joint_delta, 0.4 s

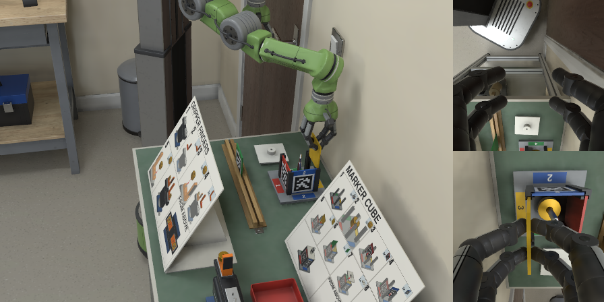R joints 25 5 59 33 140 120 -96, 524 -407 961, 0 1 -100, -86 -50 -1, 0, tips 19 -6 145, 18 8 145, -18 7 146, -18 -6 146. L joints -58 -55 88 82 63 -151 -31, 227 -37 1041, 0 0 -100, 88 47 0, 49, tips 18 33 146, 18 -33 146, -18 -33 146, -18 33 146. Torso joints 833. Base. Camera 697 -1882 2025, -23 76 -60, 95 30 2

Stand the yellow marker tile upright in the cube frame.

R500503484502510483510500t500520488i500471483m500469480r500531480 L500500500500500500500499t500500500i500500500m500500500r500500500
